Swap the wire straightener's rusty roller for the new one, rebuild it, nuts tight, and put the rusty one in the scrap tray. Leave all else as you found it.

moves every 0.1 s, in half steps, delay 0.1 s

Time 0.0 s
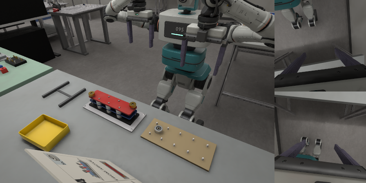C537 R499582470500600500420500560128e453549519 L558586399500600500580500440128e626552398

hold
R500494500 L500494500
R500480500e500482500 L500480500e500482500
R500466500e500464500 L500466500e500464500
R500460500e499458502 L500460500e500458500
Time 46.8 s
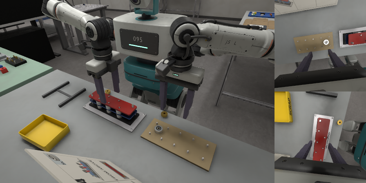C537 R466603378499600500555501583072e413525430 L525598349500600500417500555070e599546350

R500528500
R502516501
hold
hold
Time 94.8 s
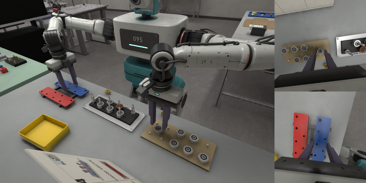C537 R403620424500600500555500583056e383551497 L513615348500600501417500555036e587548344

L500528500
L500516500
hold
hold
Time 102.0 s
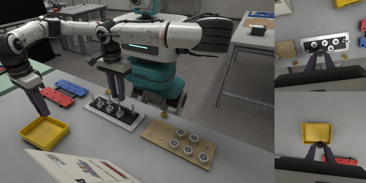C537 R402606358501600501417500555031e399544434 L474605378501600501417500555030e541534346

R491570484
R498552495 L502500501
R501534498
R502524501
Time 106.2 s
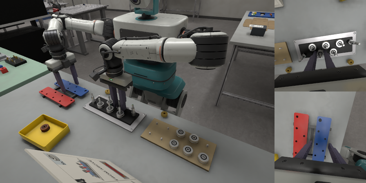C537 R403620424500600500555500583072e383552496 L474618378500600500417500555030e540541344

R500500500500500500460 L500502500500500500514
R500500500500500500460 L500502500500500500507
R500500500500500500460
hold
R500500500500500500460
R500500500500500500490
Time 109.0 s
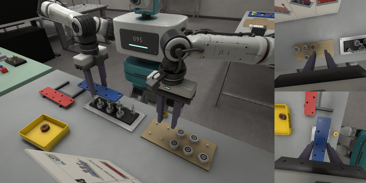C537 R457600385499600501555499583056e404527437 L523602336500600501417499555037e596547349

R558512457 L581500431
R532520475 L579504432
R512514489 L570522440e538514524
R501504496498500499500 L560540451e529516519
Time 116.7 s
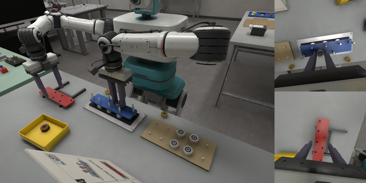C537 R391612406500600500555500583072e382546480 L474612378500600500417500555031e540538345

hold
hold
hold
L500490500
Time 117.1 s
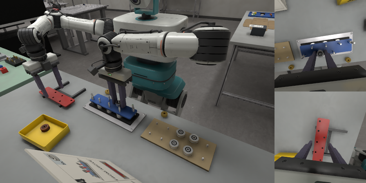C537 R391612406500600500555500583072e382546480 L474613378500600500417500555036e540538344

L500470500e504480506
L512456491
L533452480
L556464467
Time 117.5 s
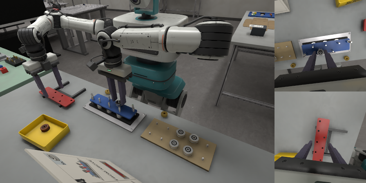C537 R391612406500600500555500583072e382546480 L475606377500600500417500555036e545534345

L575482456e587502488
L584496449e599510490
L584500447e599518495
L586502448e597522500
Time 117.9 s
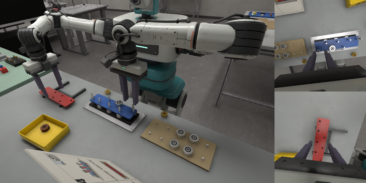C537 R391612406500600500555500583072e382546480 L489602369500600500417500555036e560535343

L586500448e599524507
L586500448e595526514
L586500448e590528521
L586500449e586528526
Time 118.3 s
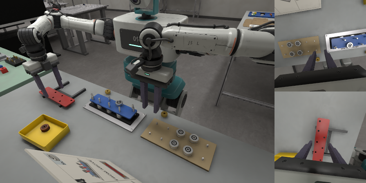C537 R391612406500600500555500583072e382546480 L508602357500600501417499555036e582541344

L584500449
L584500447
L586502448
L580514452
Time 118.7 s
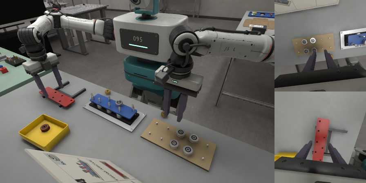C537 R391612406500600500555500583072e382546480 L529602344500600501417499555036e605550353

L568534458
L546546472
L522546486
L506532496
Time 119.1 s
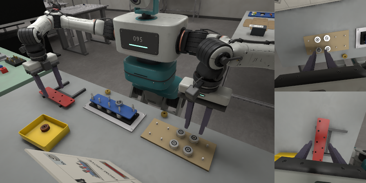C537 R391612406500600500555500583072e382546480 L542610337500600501417499555036e613556359

L500514500
hold
hold
hold
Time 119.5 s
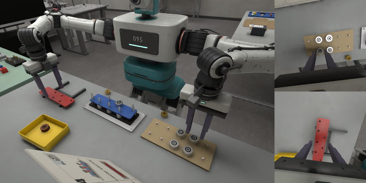C537 R391612406500600500555500583072e382546480 L542613337500600501417500555036e613557359

L498518499
L500534500
L500536500
L500528500
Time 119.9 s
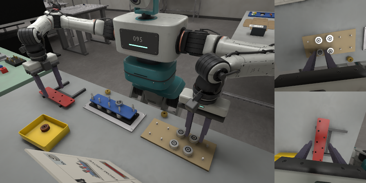C537 R391612406500600500555500583072e382546480 L542618336501600501417500555036e613558359

L500516500
hold
hold
L500500500500500500464
hold
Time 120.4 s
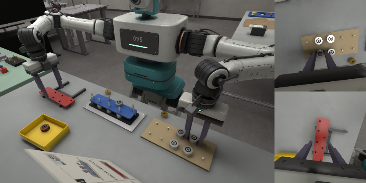C537 R391612406500600500555500583072e382546480 L542620336501600501417500555036e613559359

hold
hold
hold
hold
L500480500
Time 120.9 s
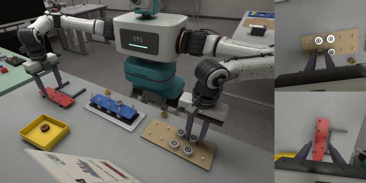C537 R391612406500600500555500583072e382546480 L542620336501600501417500555031e613559359

L497456501
L492430506e491474495
L481416510e479464486
L455432526
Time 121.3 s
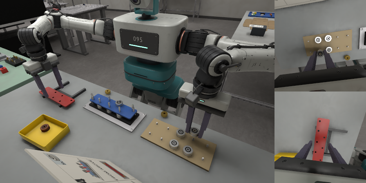C537 R391612406500600500555500583072e382546480 L540607338500600500416500555031e611554358

L429464545
L416486553
L411496554
L411500554
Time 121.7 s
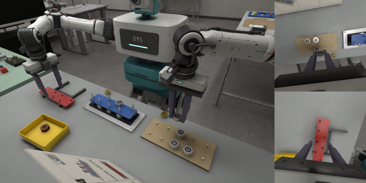C537 R391612406500600500555500583072e382546480 L526602347501600500417501555031e601548351

L411500554e417466471
L411500556e412464478
L411500554e407468482
L411500554e403474487
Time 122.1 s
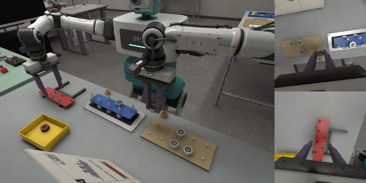C537 R391612406500600500555500583072e382546480 L506602359501600500417501555031e582540344

L411500554e400476495
L411500556e399478503
L411500554e401482510
L413500554e401486516
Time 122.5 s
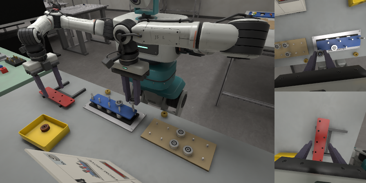C537 R391612406500600500555500583072e382546480 L484602372501600500416501555031e553534344

L413498554e404490521
L414498552e405492528
L420502548e415496532
L443512535e441502522
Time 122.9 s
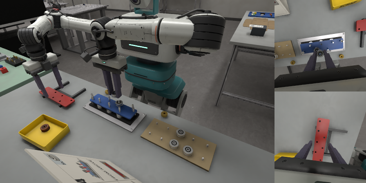C537 R391612406500600500555500583072e382546480 L466602383502600500417501555031e532532350

L468520518
L488514504
hold
L500500500
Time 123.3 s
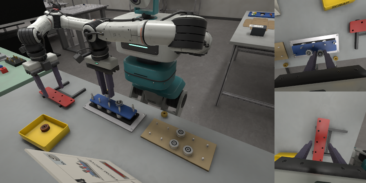C537 R391612406500600500555500583072e382546480 L462605386500600500416500555031e528533351

hold
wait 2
L503500499
L503504499
L501510498
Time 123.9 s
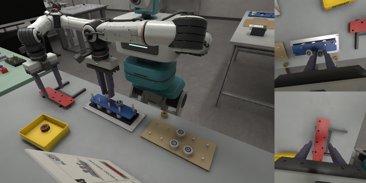C537 R391612406500600500555500583072e382546480 L462605386500600500417500555031e528533351

L501516498
L500526500
L500534500
L500528500
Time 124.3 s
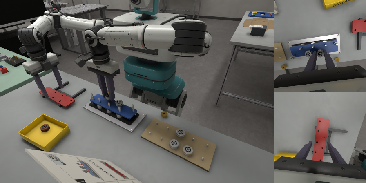C537 R391612406500600500555500583072e382546480 L462611386501600500416500555031e528536350

L500514500
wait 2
L500502500500500500514
L500502500500500500505
hold
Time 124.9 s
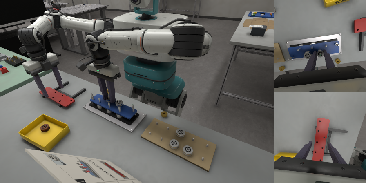C537 R391612406500600500555500583072e382546480 L462612386500600500416500555031e527537350

hold
hold
hold
L500488500
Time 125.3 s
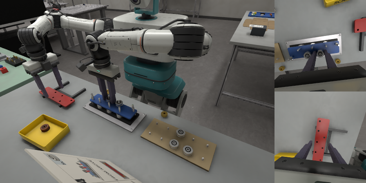C537 R391612406500600500555500583072e382546480 L462613386500600500417500555036e527537350

L500470500e506480506
L512456491
L531452473
L554462455
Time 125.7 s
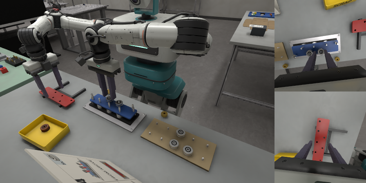C537 R391612406500600500555500583072e382546480 L465605383500600500416500555036e532533349

L569484442e584498472
L578498436e592506473
L579500432e595512478
L579500432e593516484
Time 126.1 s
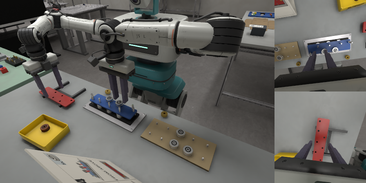C537 R391612406500600500555500583072e382546480 L481602370500600501417499555036e552535344

L579500432e593518490
L579500432e592520496
L581500433e590522502
L580500435e587524507
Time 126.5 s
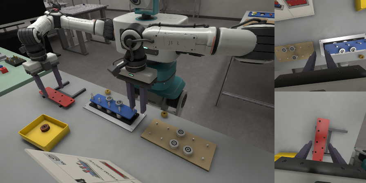C537 R391612406500600500555500583072e382546480 L498602355500600501417499555036e573539343

L578500434e581526511
L579500432e572522517
L579500432e571522521
L578500434e566522523
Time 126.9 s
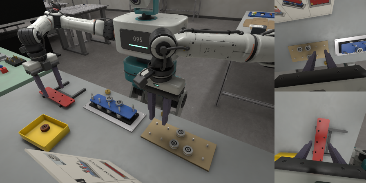C537 R391612406500600500555500583072e382546480 L514602342500600501417500555036e586543345

L578500434e560524523
L573512437e550524522
L565536447
L545548463
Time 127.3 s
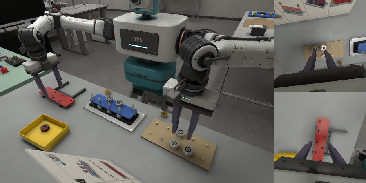C537 R391612406500600500555500583072e382546480 L530604328500600501417500555036e600549350

L521546482
L504532495
L500514500
hold
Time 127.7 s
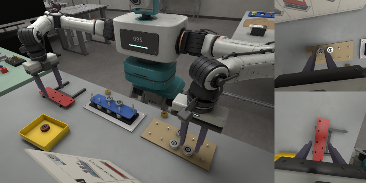C537 R391612406500600500555500583072e382546480 L534613325501600501417500555036e604553352

hold
hold
L498518499
L498534499
L500536500
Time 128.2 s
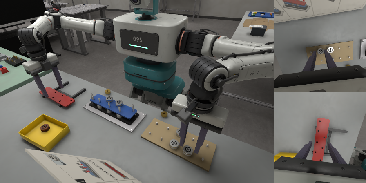C537 R391612406500600500555500583072e382546480 L534615325501600500417500555036e604554352

L502528501
L502516501
hold
hold
